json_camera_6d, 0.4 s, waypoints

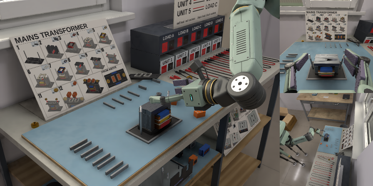R 75 0 831, -69 2 72, 68 -33 66, 102. Base. Camera 512, 0 -90 -44
{"arm": {"position": [0.075, 0.000, 0.831], "rotation": [-0.249, -0.944, -0.217, 0.675, -0.330, 0.660], "gripper": 0.102}, "base": [0.000, 0.000, 0.000]}

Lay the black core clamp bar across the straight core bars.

{"arm": {"position": [0.075, 0.000, 0.831], "rotation": [-0.248, -0.944, -0.218, 0.676, -0.330, 0.660], "gripper": 0.102}, "base": [0.002, 0.002, 0.000]}
